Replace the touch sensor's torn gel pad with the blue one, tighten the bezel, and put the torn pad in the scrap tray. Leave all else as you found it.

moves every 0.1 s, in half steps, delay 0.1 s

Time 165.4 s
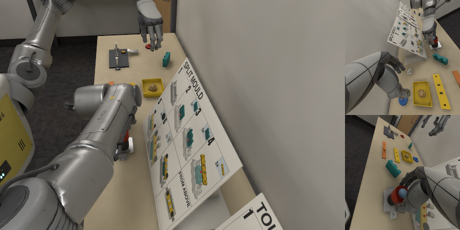C541 R465636383498600500534501594052t513515634i526583635m507584636r489544571e464568275 L479599466503600499441503581058t513486634i525412635m507412635r489456571e389571502

Rt501504500i500495500m500495500
Rt500499500i500495500m500495500
Rt500502500i499499500m500498500
Rt501511498i499496499m500495498r500500498
Rt502520496i499492498m500492497r500500497
Rt502523496i499490498m500490497r500500497
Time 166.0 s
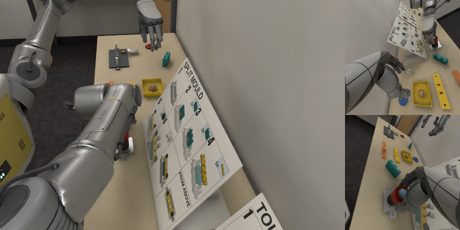C541 R465636383498600500534501594046t513518634i526580635m507580635r489544570e464568275 L479599466503600499441503581058t513486634i525412635m507412635r489456571e389571502

R497498500500512500500t502523496i499488498m499488497r500500497
R497498500499528498500t501522496r500500497
R497498500499548498500t501522496r500500497
R497498497499566498500t501523496m500489497r500501497
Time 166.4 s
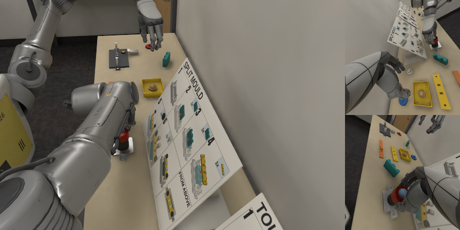C541 R465636383498600499547501588045t513518634i526579635m506579635r489544566e461560279 L479599466503600499441503581058t513486634i525412635m507412635r489456571e389571502

R497498497500578500500t501523496r500501497
R496498498500580497500t501523496r500501497
R496498498499580498500t501523496r500501497e470446588
R497498500499580498500t501523496
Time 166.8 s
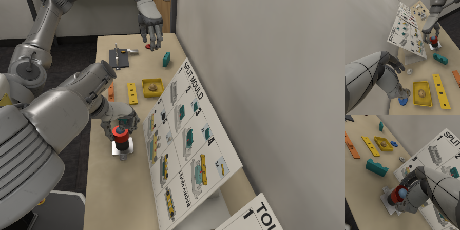C541 R464636384498600501587501550045t513519634i526579635m507580636r489545562e455547294 L479599466503600499441503581058t513486634i525412635m507412635r489456571e389571502

R497498500499582498500t501522496r500501499
R497498497499582498500t501523496r500501499
R497498497499580498500t501523495
R497500500497580500500t501523495e482496584
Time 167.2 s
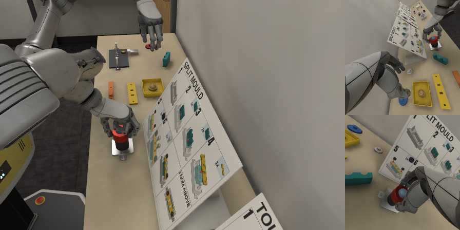C541 R465636384499600502600501493045t513518634i526579635m507579636r489546560e450543311 L479599466503600499441503581058t513486634i525412635m507412635r489456571e389572502

R497500500497580500500t501523495
R496498498499580498500t501523496
R497500497499580498500t501522496
R499500498500580500500t501522496
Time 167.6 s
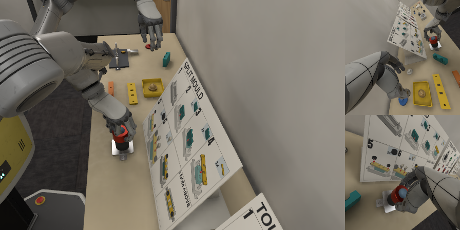C541 R465636385501600501579500439045t513519634i526579635m507579636r489546560e448544325 L479599466503600499441503581058t513486634i525412635m507412635r489456571e389572502

R499500498498568501500t501523496
R499500498498552501500t501523496
R497500500500530500500t501523495
R497500500500512500500t501523495e508514506
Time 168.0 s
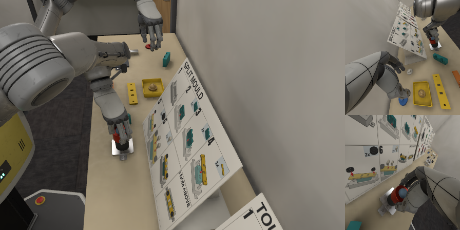C541 R466636385501600501545500410045t513518634i526579635m507579636r489546560e448548330 L479599466503600499441503581058t513486634i525412635m507412635r489456571e389572502

Rt501523496
Rt501522496
Rt501520496i498490498m500490497
Rt500509499i499495499m500495499
Rt500499500i501500500m500500501
Ri500501500m500501500
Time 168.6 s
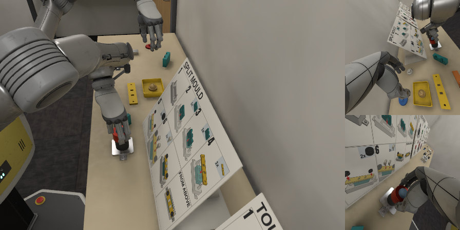C541 R466636385501600501542500409048t513517634i527581636m507581636r489546560e449549330 L479599466503600499441503581058t513486634i525412635m507412635r489456571e389572502

Rt500499500
Ri500501500m500501499
Rt500498500i500502500m500502500
R497498497t499495500i500506500m500506500r500499502
Rt499493500i499509500m500509500r500499505
Ri499508500m500508500r500497507
